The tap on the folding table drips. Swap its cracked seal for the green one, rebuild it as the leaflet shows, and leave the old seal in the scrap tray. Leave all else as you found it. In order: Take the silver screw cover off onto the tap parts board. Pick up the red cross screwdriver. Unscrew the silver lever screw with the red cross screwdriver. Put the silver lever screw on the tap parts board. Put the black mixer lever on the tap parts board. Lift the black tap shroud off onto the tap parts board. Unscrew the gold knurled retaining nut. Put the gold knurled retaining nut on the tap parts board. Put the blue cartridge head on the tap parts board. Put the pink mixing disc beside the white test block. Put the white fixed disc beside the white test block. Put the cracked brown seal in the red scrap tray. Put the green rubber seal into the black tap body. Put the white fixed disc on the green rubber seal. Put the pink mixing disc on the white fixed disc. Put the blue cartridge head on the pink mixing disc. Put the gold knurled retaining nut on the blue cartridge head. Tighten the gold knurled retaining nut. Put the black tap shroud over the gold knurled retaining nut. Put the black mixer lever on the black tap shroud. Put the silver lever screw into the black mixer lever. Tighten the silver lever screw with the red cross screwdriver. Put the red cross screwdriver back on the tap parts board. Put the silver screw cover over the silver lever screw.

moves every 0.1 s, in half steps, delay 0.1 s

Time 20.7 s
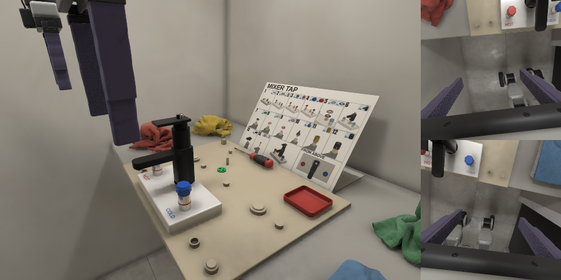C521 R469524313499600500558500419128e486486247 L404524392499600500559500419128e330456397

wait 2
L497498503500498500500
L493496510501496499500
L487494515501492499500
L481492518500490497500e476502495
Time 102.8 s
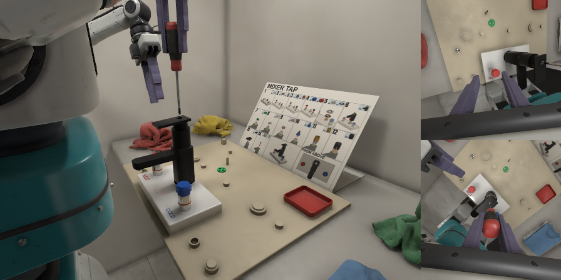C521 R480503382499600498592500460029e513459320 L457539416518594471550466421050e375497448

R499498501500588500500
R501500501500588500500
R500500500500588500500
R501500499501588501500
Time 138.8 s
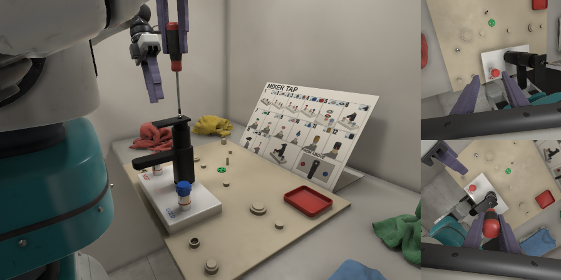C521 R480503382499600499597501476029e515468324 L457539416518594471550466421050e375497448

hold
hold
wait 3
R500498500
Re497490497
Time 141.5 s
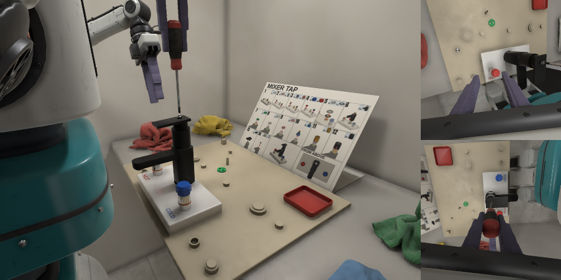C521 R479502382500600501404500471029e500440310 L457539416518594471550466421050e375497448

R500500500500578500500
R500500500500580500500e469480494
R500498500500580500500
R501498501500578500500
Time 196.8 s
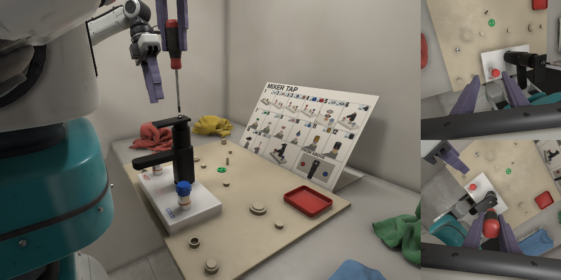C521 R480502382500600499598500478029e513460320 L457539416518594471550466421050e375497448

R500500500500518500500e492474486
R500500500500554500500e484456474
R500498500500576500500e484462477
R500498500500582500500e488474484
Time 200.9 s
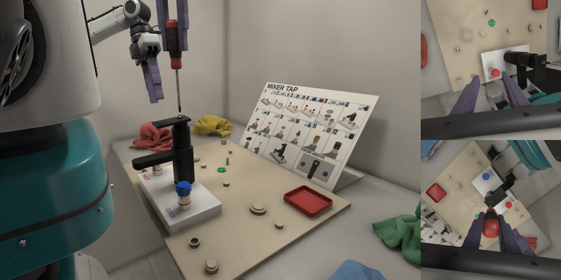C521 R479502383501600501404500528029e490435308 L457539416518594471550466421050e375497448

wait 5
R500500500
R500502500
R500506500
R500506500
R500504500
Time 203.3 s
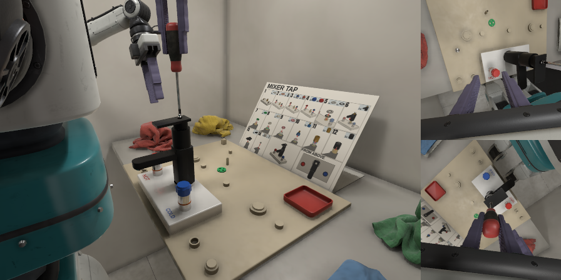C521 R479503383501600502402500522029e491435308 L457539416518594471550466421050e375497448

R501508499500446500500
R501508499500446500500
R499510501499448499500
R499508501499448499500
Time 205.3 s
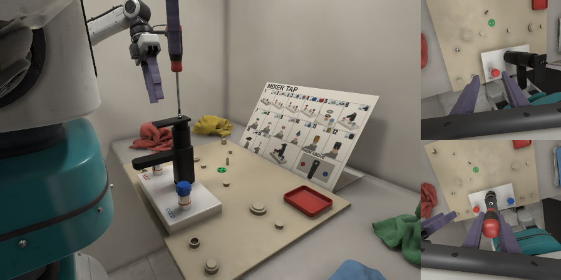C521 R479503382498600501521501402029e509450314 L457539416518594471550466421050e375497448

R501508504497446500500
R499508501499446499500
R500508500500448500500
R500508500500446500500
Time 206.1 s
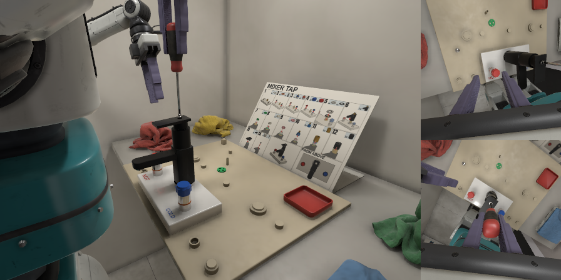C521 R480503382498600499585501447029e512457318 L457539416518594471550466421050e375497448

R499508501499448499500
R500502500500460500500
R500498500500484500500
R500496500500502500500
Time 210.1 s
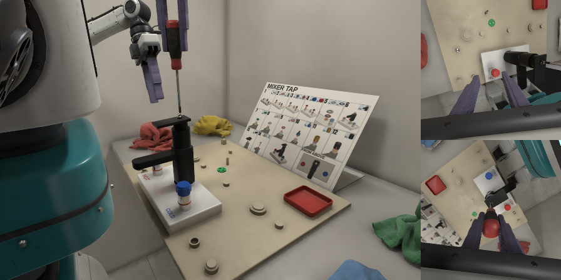C521 R479502383501600502403500523029e494436308 L457539416518594471550466421050e375497448

hold
hold
hold
hold
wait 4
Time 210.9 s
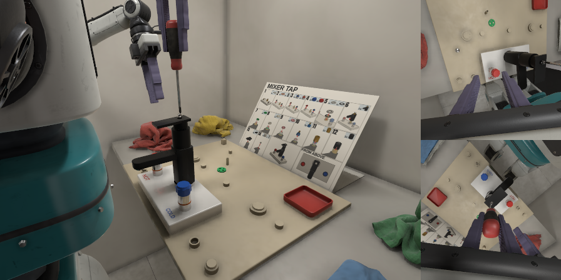C521 R479502383501600501406500535029e493436308 L457539416518594471550466421050e375497448

R499500499
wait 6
R499502501
R499506501
R500506500
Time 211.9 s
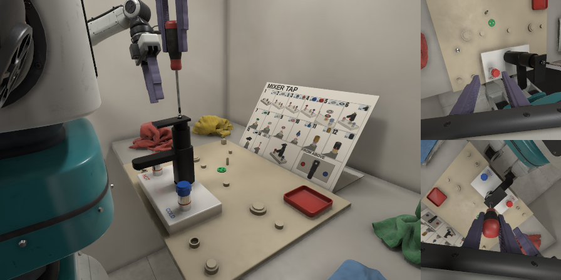C521 R479502383501600502406500535029e493436308 L457539416518594471550466421050e375497448

R500506500
R500506500
R500506500
hold
hold
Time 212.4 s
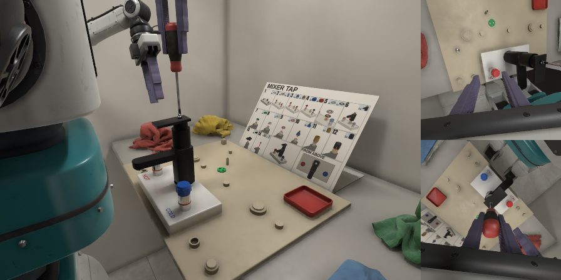C521 R479503383501600502406500535029e493436308 L457539416518594471550466421050e375497448

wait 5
R500508500
hold
R500508500500488500500
R500508500500466500500
R500510500500452500500
R503510503499448501500
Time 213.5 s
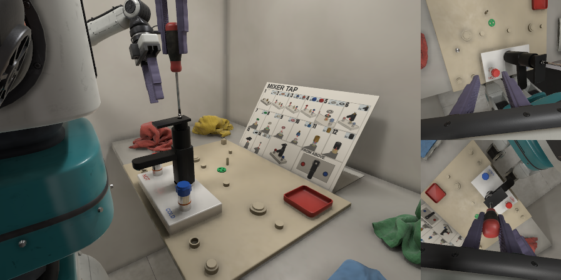C521 R479503383501600502403500524029e494436308 L457539416518594471550466421050e375497448

R504508502499448501500
R501508499500448500500
R500508500500446500500
R499508501499446499500
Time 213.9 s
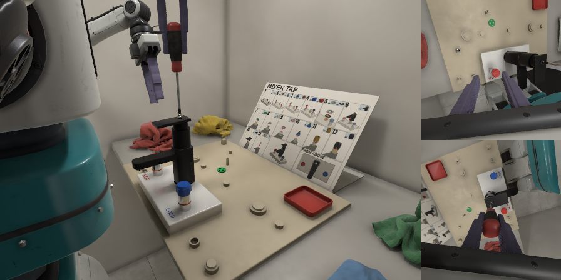C521 R479503383500600502401500485029e499440309 L457539416518594471550466421050e375497448

R499508501499448499500
R501508499500448500500
R501508499500446500500
R501510499500446500500
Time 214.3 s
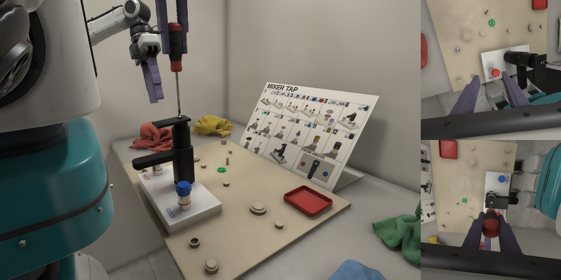C521 R479503382500600502415500448029e503443311 L457539416518594471550466421050e375497448

R501508499500446500500
R504508502499446501500
R501508504497448500500
R499508501499448499500
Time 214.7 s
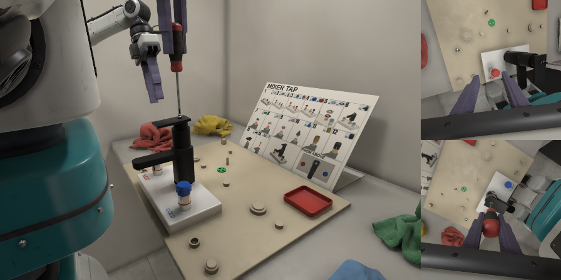C521 R479503382498600502443500418029e506446312 L457539416518594471550466421050e375497448

R499508499501448499500
R503508497501446501500
R501508501499446501500
R499508501499448499500
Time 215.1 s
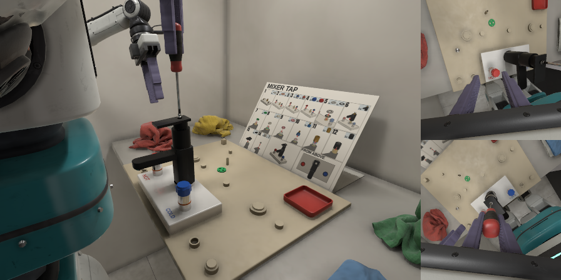C521 R479503382498600501479501402029e509450314 L457539416518594471550466421050e375497448

R500508500500448500500
R500508500500446500500
R500508500500446500500
R501508501499448501500
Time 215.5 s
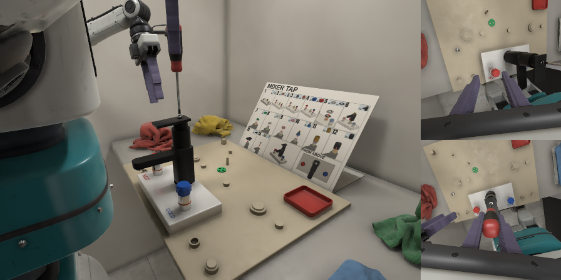C521 R479503382498600500519501402029e510453315 L457539416518594471550466421050e375497448

R503508503499448501500
R500508500500446500500
R500508500500446500500
R500508500500446500500
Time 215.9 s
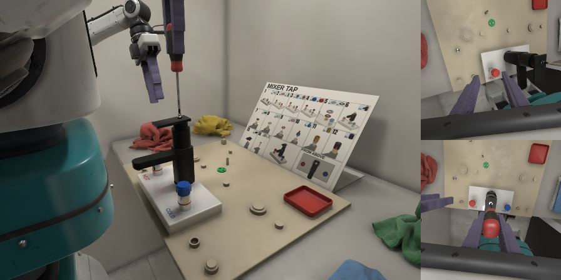C521 R480503382498600499556500417029e512456317 L457539416518594471550466421050e375497448

R500508500500448500500
R500510500500448500500
R500508500500446500500
R501508501499446501500
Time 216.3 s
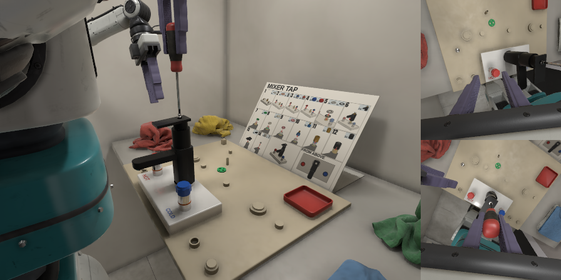C521 R480503382499600499584501445029e513459319 L457539416518594471550466421050e375497448

R503502503499462501500
R500498500500486500500
R500498500500502500500
R500498500500508500500
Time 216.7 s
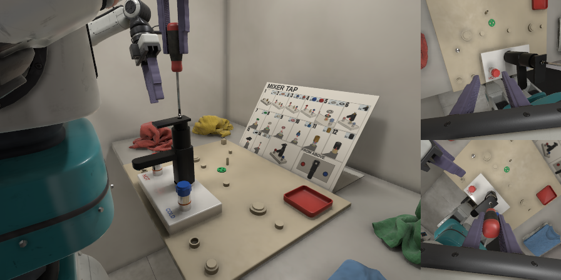C521 R480503382499600498595501469029e513461320 L457539416518594471550466421050e375497448

R500498500500508500500
R500496500
R501494499
hold
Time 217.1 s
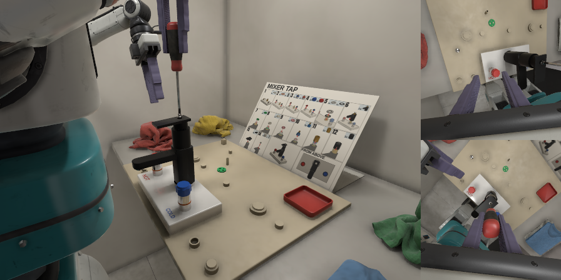C521 R480503382499600499594501465029e513460320 L457539416518594471550466421050e375497448

R500496500
hold
hold
hold
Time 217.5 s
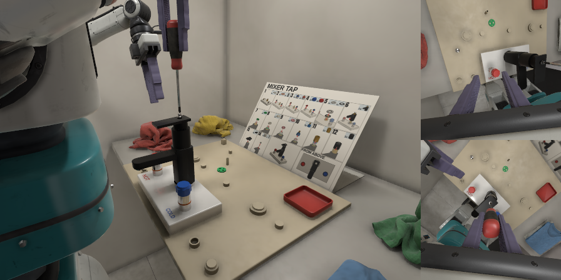C521 R480502382499600499594501465029e513460320 L457539416518594471550466421050e375497448

R500494500 L500500500500500500474
R501486501e490482496
R501478499e485470490
R503474494500502500500e486468483
R512478480501508501500e502470465
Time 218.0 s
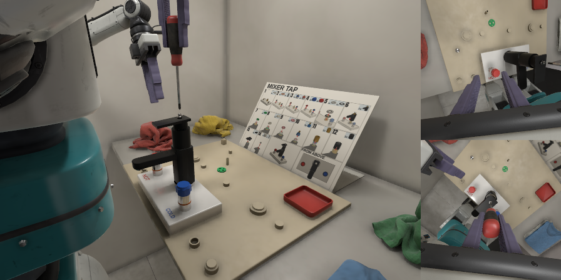C521 R481499382499600498594501465029e511456319 L457539416518594471550466421038e375497448

R523486464503512503500e521472444
R535496450504516504500e533478430
R542504446504518507500e541492427
R542506446503518506500
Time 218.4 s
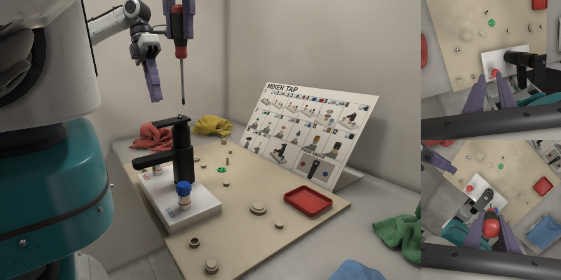C521 R485496375497600501590503457029e514450308 L457539416518594471550466421024e375497448

R544506444503520506500
R542508446503520506500
R542510446503518506500
R539516449504518504500
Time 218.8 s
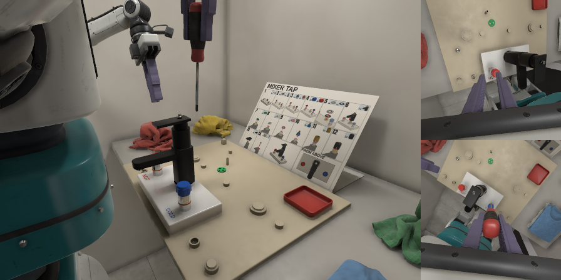C521 R495498363493600505582509444029e524453292 L457539416518594471550466421024e375497448

R542522451506518506500e527522427
R545530454505518509500e526528428
R541538458505518509500
R535546461507516507500 L503498494501500501500
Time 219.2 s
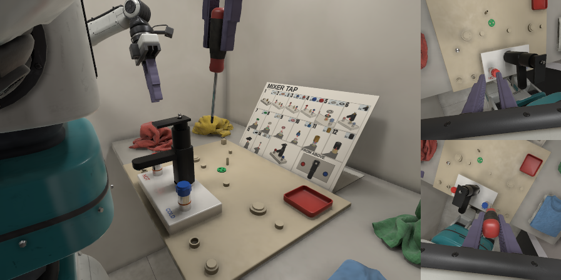C521 R504503352489599511573516434029e531458275 L457539416518594471550466421024e375497448

R529548464508514506500 L505496487503500503500
R526550469508512506500 L512494478506500503500
R527554474508512509500 L519492471508500506500
R526556478508514509500 L523490464510498507500
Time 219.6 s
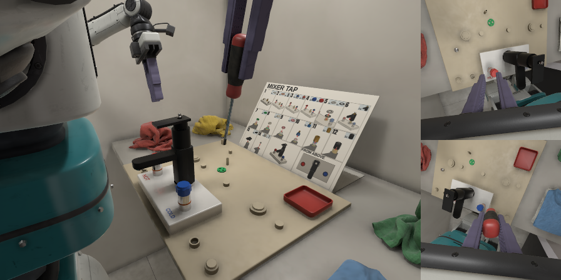C521 R511514344485597519564524427029e535468261 L458538413516595473551468420024e379497450

R527556479508512509500 L526488455510500507500
R523550478508510506500 L528488454511500506500
R519544476507510504500 L529488455511500506500
R501498499500500500500 L500500500500500500500
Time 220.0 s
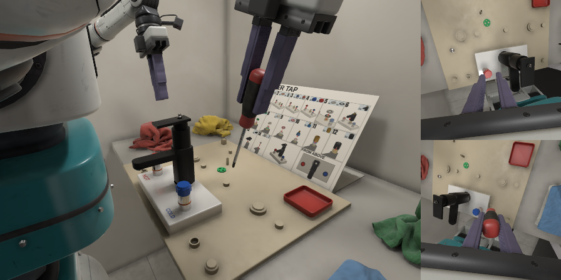C521 R516526339481595526556532424029e536478249 L464536405511598481553478418024e395494452

hold
hold
R501504499
hold
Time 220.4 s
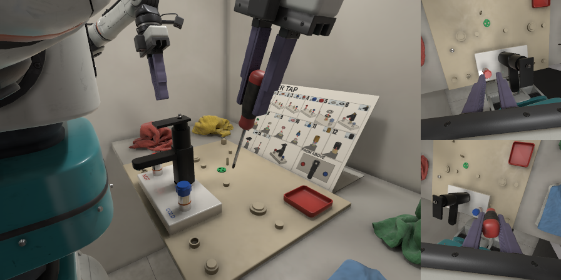C521 R516525339481595526556532424029e536478249 L464536405511598481553478418024e395494452

hold
R503500500 L503500494
R504500504499502499500 L506498489501500501500
R507500510496504498500 L512496480506500503500
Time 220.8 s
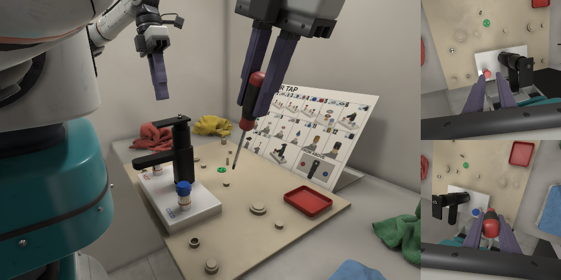C521 R517526339481595526556532424029e536478249 L464536404511598481553478418024e395494452

R508500514494504497500 L516494471507500504500
R508500517493504496500 L522492462508500506500
R510498516494504494500 L526490461508500506500
R510500516496504496500 L526490461508500506500
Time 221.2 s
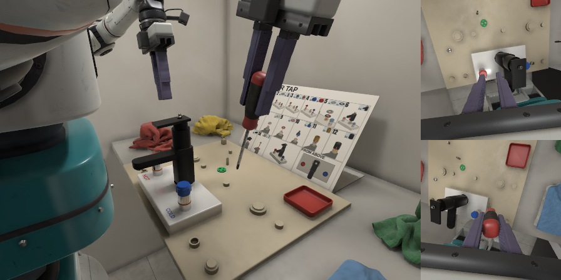C521 R518526342484596522554527421029e537476255 L468534398508599486553484417024e407491452

R509502519494506497500 L523490461510500504500
R508502514494504497500 L523494461510500504500
R507500507497502497500 L525500462508500506500e564474475
R504498504499502499500 L523510464508500506500
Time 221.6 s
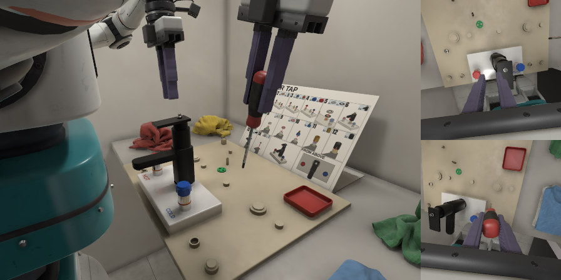C521 R520526346487597518552522418029e537474260 L473532390504600493554492416024e424486448

L523518467507500504500
L519520476504500502500
L513516485501500501500
R500500500 L504508490
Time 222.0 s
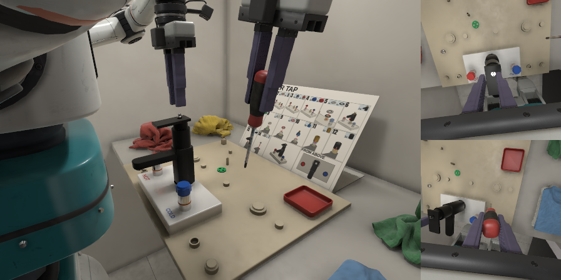C521 R521526346488598518552521417029e537474262 L478536383500600499554499416024e435483443

L502502496500500500500
hold
hold
L500504500
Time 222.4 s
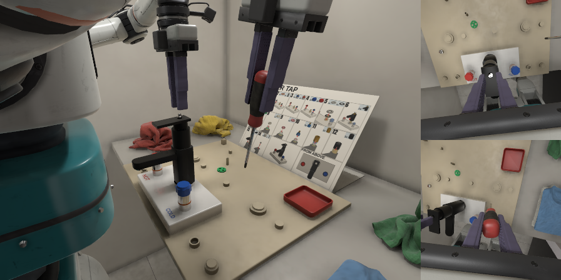C521 R521526346488598518552521417029e537474261 L479537382499600499554500416024e437483442

L500508500
L499510501
L499512501
L499514501
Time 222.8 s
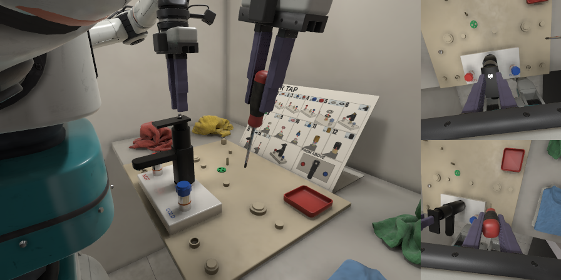C521 R521526346488598518552521417029e537474261 L479538382499600499554500416024e437484442

L500512500
L500510500501502499500
L500510500
L500506500500500500500
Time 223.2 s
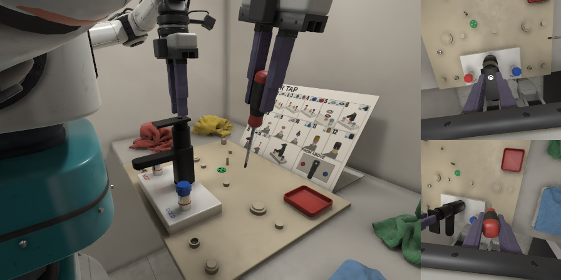C521 R521526346488598518552521417029e537474261 L479541382500600500554500416024e437486443

hold
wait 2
L500500500500500500476
hold
hold
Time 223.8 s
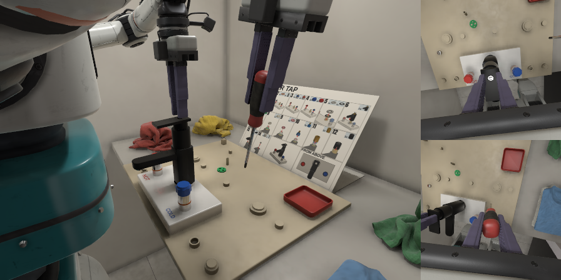C521 R521526346488598518552521417029e537474261 L479542382500600500554500416024e437486443

hold
hold
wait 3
L500498500
L499494501
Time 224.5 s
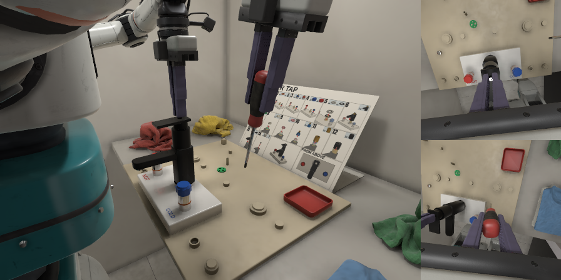C521 R521526346488598518552521417029e537474261 L479542382499600500554500416008e437486443

L499492501
L500492500
L500494500
L500494500
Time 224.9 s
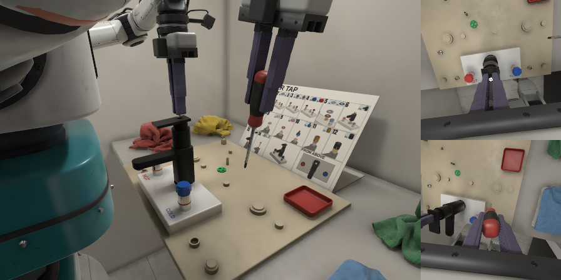C521 R521526346488598518552521417029e537474261 L479540382500600500554500416008e436485443

L500492500
L501492499
L501494499
L500494500
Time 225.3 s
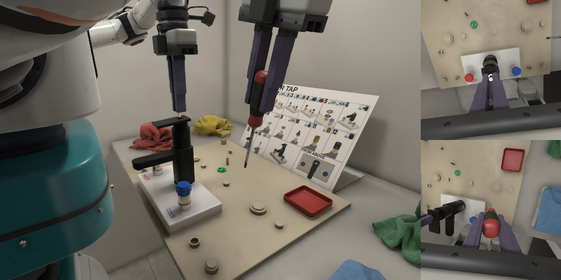C521 R521526346488598518552521417029e537474261 L479538382500600500554500416008e437485442

L499494499
L499494499
L500494500
L501492501
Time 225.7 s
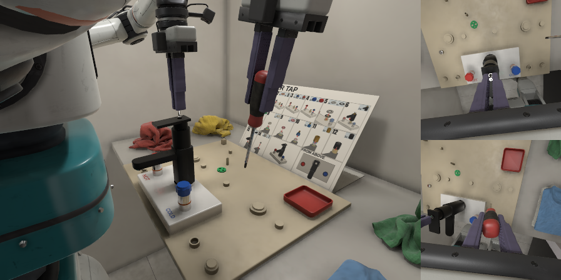C521 R521526346488598518552521417029e537474261 L478537382500600500554500416008e437484442

L500492500
L500494500
L499496501
hold
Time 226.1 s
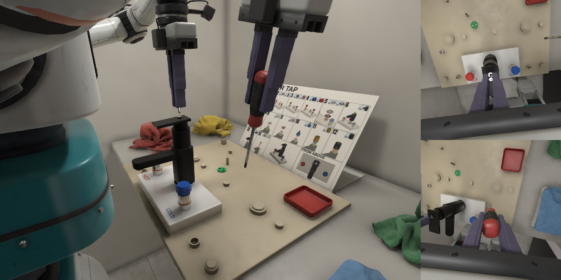C521 R521526346488598518552521417029e537474261 L479536382500600500554500416008e437483442

hold
hold
L500494500
L501488501
L507486507e497484497
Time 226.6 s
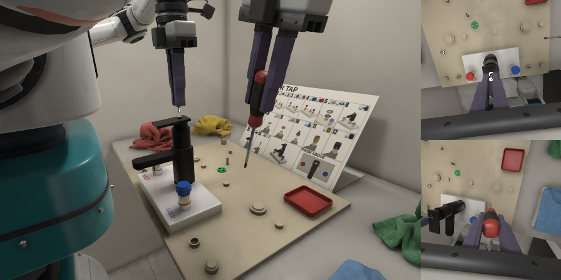C521 R521526346488598518552521417029e537474261 L478535382500600500554500416008e436483442

L514486514e493478498
L523490527e487482501
L530500540e487494504
L537502550
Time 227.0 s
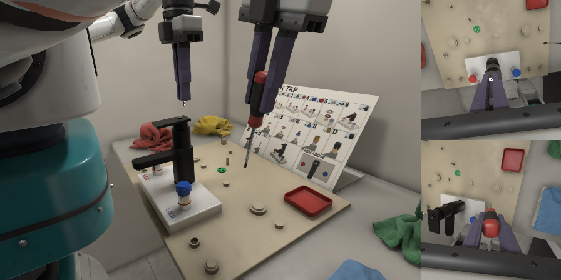C521 R521526346488598518552521417029e537474261 L482532387499600499554500416008e435479442

L541504555
L541508555
L540510556
L540514556
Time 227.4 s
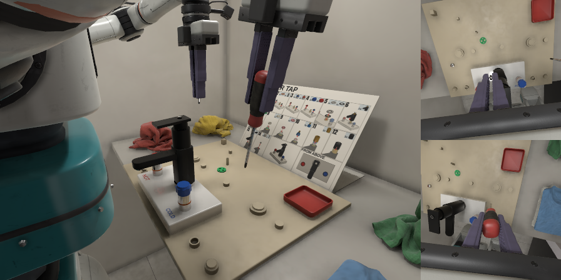C521 R521526346488598518552521417029e537474261 L491533399499600499554500416008e434481443

L540516556
L540522553
L539530549
L534542542
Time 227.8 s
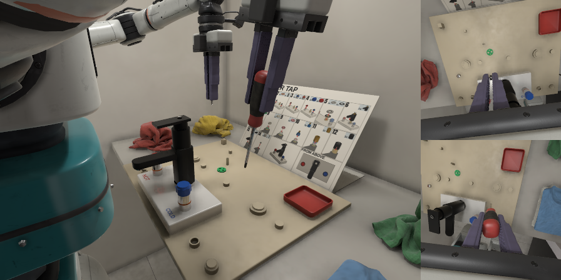C521 R521526346488598518552521417029e537474261 L500538411499600499554500416008e435485444

L529552533
L526558527e507520499
L522562526e506520500
L519562523
